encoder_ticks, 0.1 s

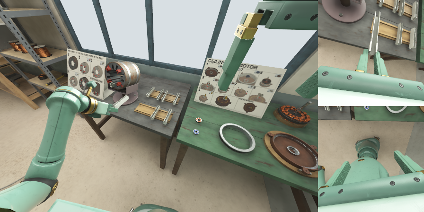R joints 137 35 -80 111 -97 135 -145, 324 -128 437, 0 0 -100, 0 -100 0, 110. L joints 19 30 6 130 84 -120 51, 480 295 145, 59 -23 -77, -23 -97 11, 15. Torso joints 311. Base. Camera 157 13 530, 70 12 -70, 16 -99 0
3607,2444,1143,3306,941,3585,396,110,2262,2387,2121,3522,2998,686,2623,15,311,0,0,2048

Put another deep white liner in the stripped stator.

3607,2444,1142,3305,941,3585,395,110,2306,2497,2163,3454,3176,639,2677,0,311,0,0,2048
